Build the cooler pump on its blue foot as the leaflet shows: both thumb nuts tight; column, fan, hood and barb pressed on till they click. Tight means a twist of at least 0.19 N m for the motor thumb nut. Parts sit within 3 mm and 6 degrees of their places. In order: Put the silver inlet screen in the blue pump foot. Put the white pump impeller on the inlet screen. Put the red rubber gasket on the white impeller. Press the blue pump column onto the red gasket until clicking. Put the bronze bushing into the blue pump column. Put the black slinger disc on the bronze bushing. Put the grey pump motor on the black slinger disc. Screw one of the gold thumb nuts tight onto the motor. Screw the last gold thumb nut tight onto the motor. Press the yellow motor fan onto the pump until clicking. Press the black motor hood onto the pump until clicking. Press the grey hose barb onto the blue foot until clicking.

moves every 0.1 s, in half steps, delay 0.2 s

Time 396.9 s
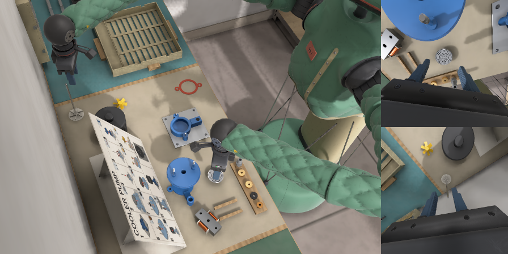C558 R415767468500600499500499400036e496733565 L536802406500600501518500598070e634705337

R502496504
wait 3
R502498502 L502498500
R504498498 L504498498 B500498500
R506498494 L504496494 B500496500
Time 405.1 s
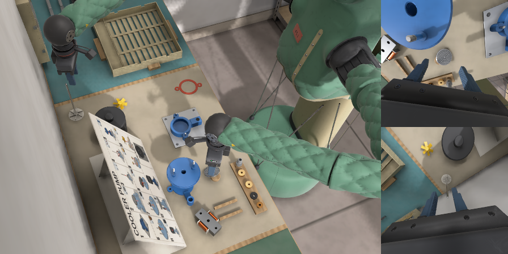C558 R415767468500600500500500400036e488733571 L532802409500600500518500598075e640711354

hold
hold
hold
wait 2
L502514512
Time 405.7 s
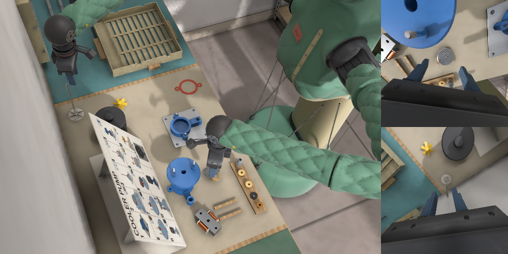C558 R415767468500600500500500400036e488733571 L533803409500600500518500598075e641712353

L500534520
L500546516
L502548508
L502544504e472524498
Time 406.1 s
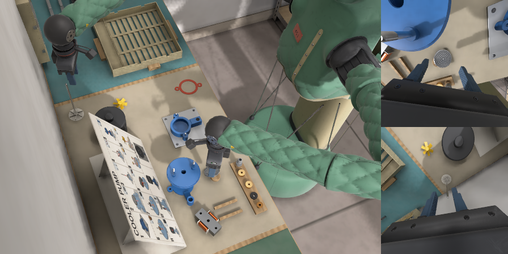C558 R415767468500600500500500400036e488733571 L532808411500600500518500598075e639712354

L502530504
L502514508
L500504516
L500498526
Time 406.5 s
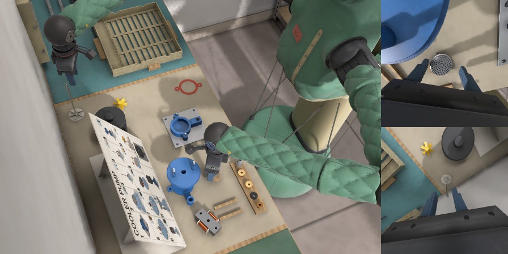C558 R415767468500600500500500400036e488733571 L533817411500600500518500598075e635715353

L502496534
L502496536
L500496534
L502494528
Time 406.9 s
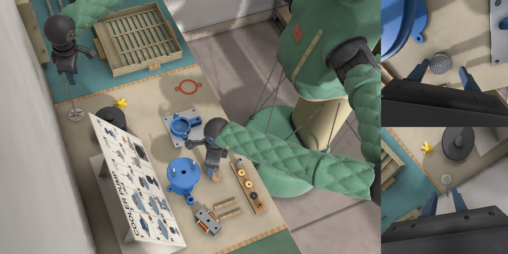C558 R415767468500600500500500400036e488733571 L532817417500600500518500598075e632714354

L502490518
L502478510
L502466504500496500500
L502464502500486500500
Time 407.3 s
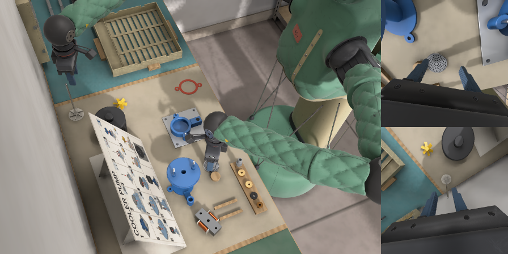C558 R415767468500600500500500400036e488733571 L532816421500600500518500598075e629712356

L502470500500474500495e498498500
L502478498500454500500e496498502
L500484496500438500500e492494504
L500486494500430500500
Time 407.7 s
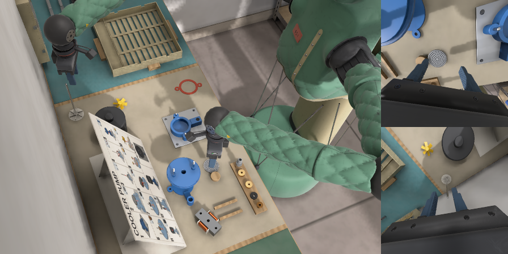C558 R415767468500600500500500400036e488733571 L532810421500600500504500600074e631709356

L500486492500426500500
L500486494500424500500
L502486494500424500500e490488508
L502486494500430500500e490492506
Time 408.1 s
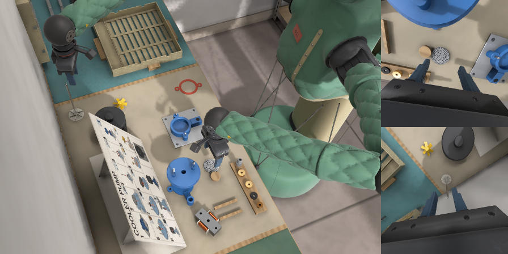C558 R415767468500600500500500400036e488733571 L532808420500600500460500592070e633706357

L500486496500438500500e490492506
L498490498500454500500
L500494500500472500500
L500494500498486500500
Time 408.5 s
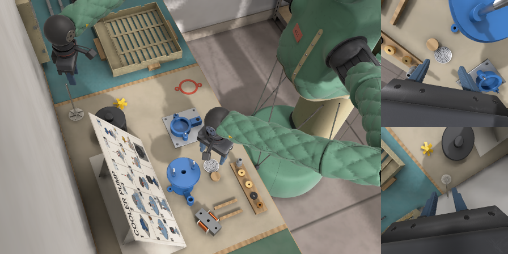C558 R415767468500600500500500400036e488733571 L532806418500600500420500560070e634703359

hold
hold
hold
hold
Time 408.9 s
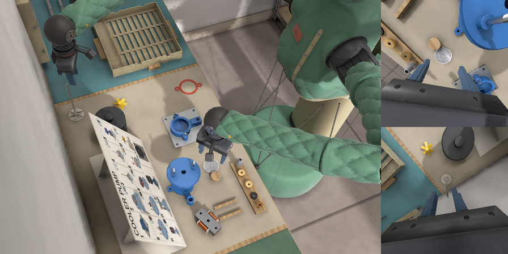C558 R415767468500600500500500400036e488733571 L532805418500600500413500549070e633701359

hold
L502498502
hold
hold
L502496502
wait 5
L502506500500496500500
L502516498500490500500
L502530496500482500500
L502542492500476502500
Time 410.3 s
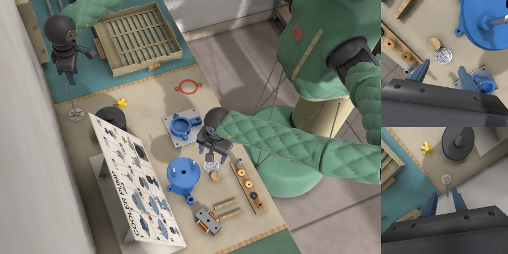C558 R415767468500600500500500400036e488733571 L532806417500600500412500548070e634702359

L504546494500480502500
L504542500500488500500
L504534502e470522498
L502524502
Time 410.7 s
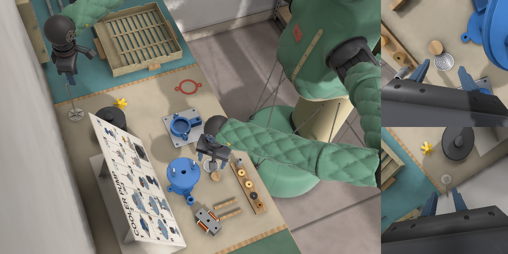C558 R415767468500600500500500400036e488733571 L532815416500600500406500535070e631704359

L502514502
L500506504
hold
hold
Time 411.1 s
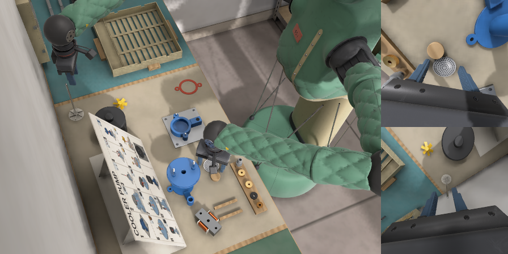C558 R415767468500600500500500400036e488733571 L532821416500600500406500533070e629706358

L502504502500500500474
hold
hold
L498500502500500500505
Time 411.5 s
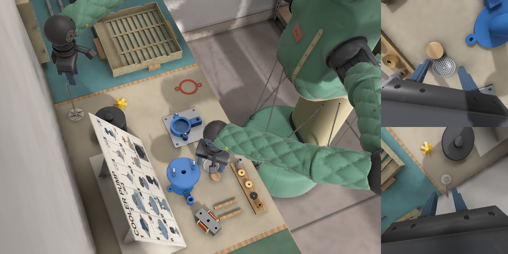C558 R415767468500600500500500400036e488733571 L532821416500600500406500533069e629706358

hold
R502498504
hold
hold
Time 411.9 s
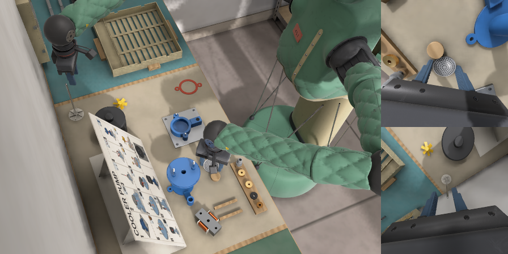C558 R415767468500600500500500400036e488733571 L532820416500600500406500533059e629706358

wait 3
L502496502
hold
L502494502
hold
hold
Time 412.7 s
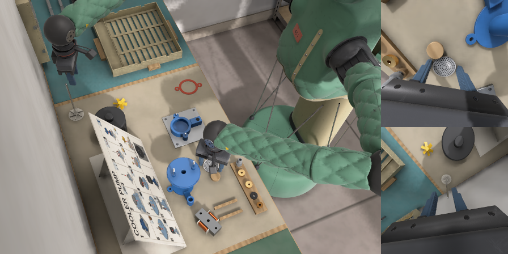C558 R415767468500600500500500400036e488733571 L532820416500600500406500533060e629706358

hold
L500498502500500500497
L500498502500500500508
hold
L502496502498500500497
hold
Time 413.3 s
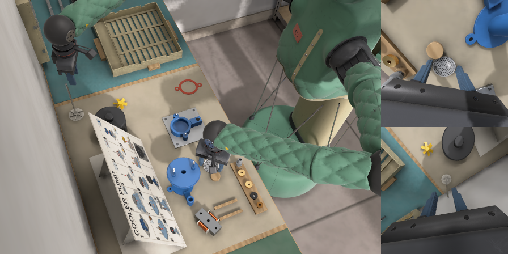C558 R415767468500600500500500400036e488733571 L532820416500600500406500533058e629706358

hold
L502496502500500500497
hold
hold
hold
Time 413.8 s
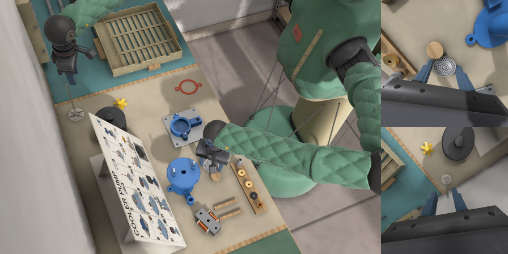C558 R415767468500600500500500400036e488733571 L532820416500600500406500533055e629706359

L502498502500500500490
L502494502
L500480502
L498460506
L490444518
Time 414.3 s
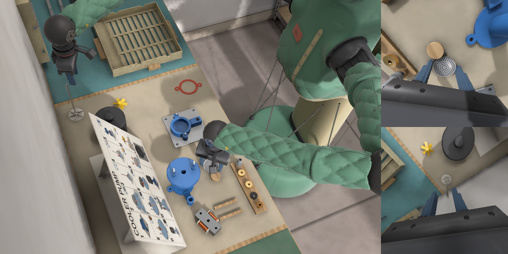C558 R415767468500600500500500400036e488733571 L532820416500600500406500533054e629706358

L478436536
L460438558e440470534
L446448578e418470544
L438456588e406472551
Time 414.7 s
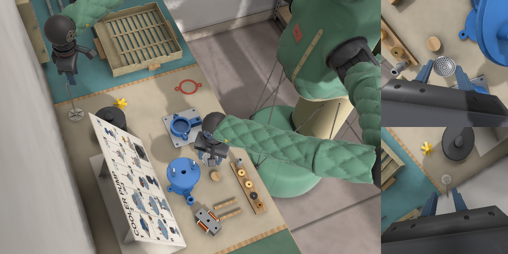C558 R415767468500600500500500400036e488733571 L530810419500600500406500533054e628701361

L436458590500500502500e404472557
L439470592e404480559
L445488592e402510545
L454514574e408542525
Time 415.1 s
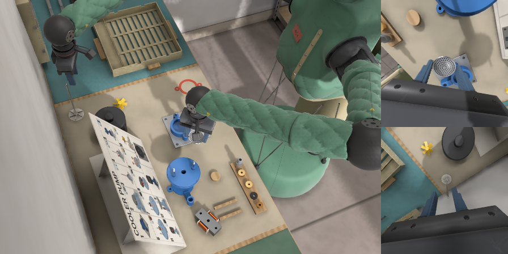C558 R415768468500600500500500400036e488733571 L516800436500600499405500533054e612692372

L466536552e422546518
L480542526e444536514
L494534512e462526508
L500518504e476520504
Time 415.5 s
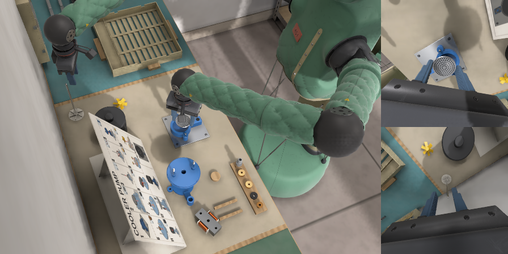C558 R415767468500600500500500400036e488733571 L506803451500600499405500533054e596695379

L502504504e484516504
Le486514504
hold
hold
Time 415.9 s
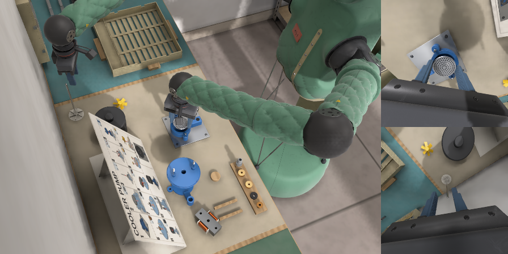C558 R415767468500600500500500400036e488733571 L505808452500600500405500533054e593697379

hold
hold
hold
L502506504
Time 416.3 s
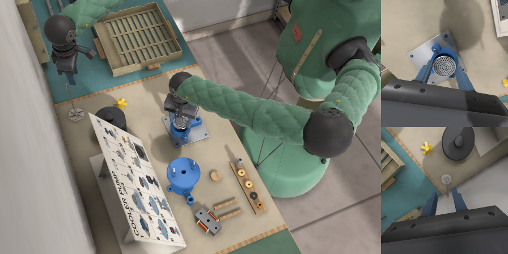C558 R415767468500600500500500400036e488733571 L505808453500600500406500533054e593697380

L502514504
L502518504
L502514504
L502508504
hold
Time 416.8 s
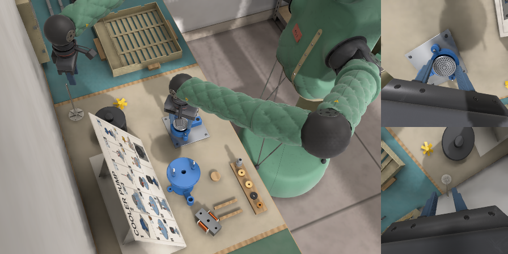C558 R415767468500600500500500400036e488733571 L505811453500600500405500533054e592698380

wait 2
L502498502
L502500502
L500502502
L500504502
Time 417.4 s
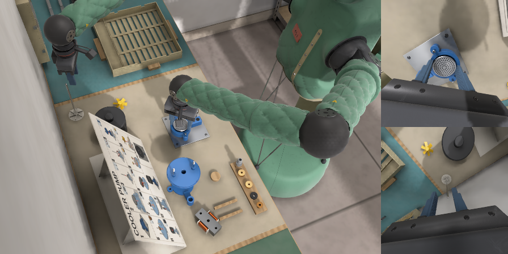C558 R415767468500600500500500400036e488733571 L505812453500600500406500533054e591699380

hold
L502496502
R502498504
hold
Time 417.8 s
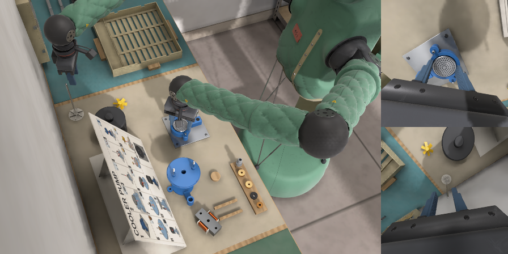C558 R415767468500600500500500400036e488733571 L505813453500600500405500533054e591699380

hold
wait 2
L502498502500500500515
L502498502500500500509
hold
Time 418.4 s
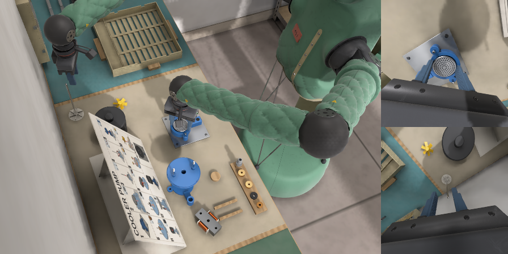C558 R415767469500600500500500400036e488733571 L505813453500600500406500533054e591699380

hold
hold
hold
R494510502 L500480502
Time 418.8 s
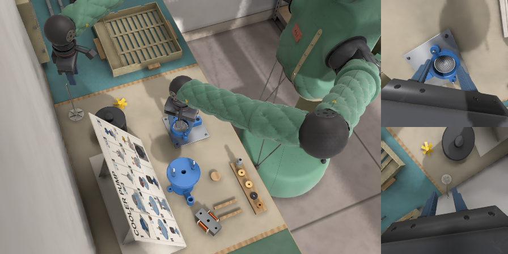C558 R415767469500600500500500400036e488733571 L505813453500600500406500533063e591699380

R484528502 L502462500498502500500
R472554500 L502446494498510500500
R466568498 L502440484500522500536e518506484
R474568498 L502438466500542500500e528518470
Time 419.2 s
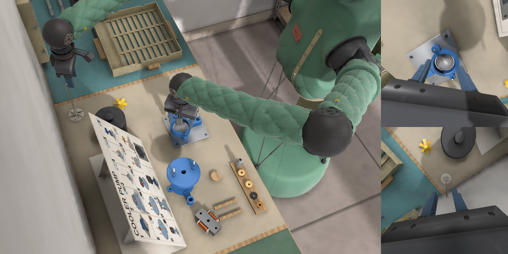C558 R413772468500600500500500400036e488735570 L505808452500600499406500534063e592697380

R488550500 L504440450500560500500
R496538504 L506434442500574500500
R500526506 L506434440500578498500
R502514504 L506436438498580498500e534530466
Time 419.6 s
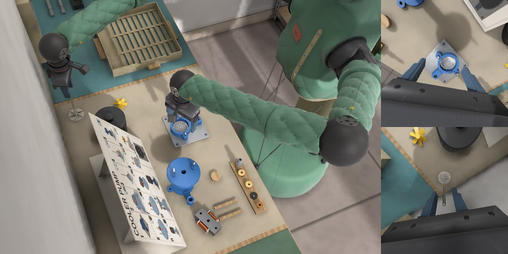C558 R408785467500600500500500400036e488742566 L506796444499600500423499564098e601697374

R502506504 L508440436498580500500e532534466
L508444434500580500500e530532468
L506448432500580498500e528528474
L506460430498582498500
